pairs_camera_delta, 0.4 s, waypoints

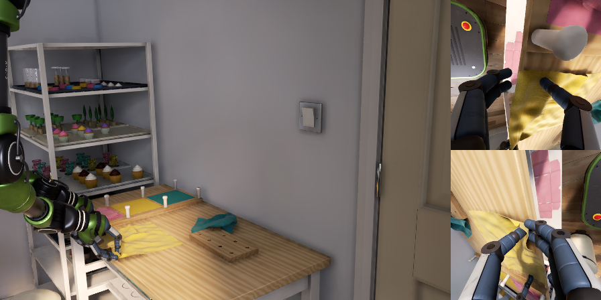R -333 309 1342, 41 75 52, -75 60 -28, 0, tips 0 -6 147, 12 6 147, -12 5 149. L -442 294 1503, 33 88 35, 69 -48 54, 45, tips 0 32 145, 12 -31 146, -12 -31 146. Base. Camera 1383, -3 -98 -21

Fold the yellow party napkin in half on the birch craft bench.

R: position x=+0 y=+0 z=+0 thumb thumb_x=+0 thumb_y=+13 thumb_z=-6 index index_x=+0 index_y=-7 index_z=-3 middle middle_x=+0 middle_y=-12 middle_z=-5 | L: position x=+1 y=+4 z=+1 grip=+1 thumb thumb_x=+0 thumb_y=+0 thumb_z=+0 index index_x=+0 index_y=+0 index_z=+0 middle middle_x=+0 middle_y=+0 middle_z=+0
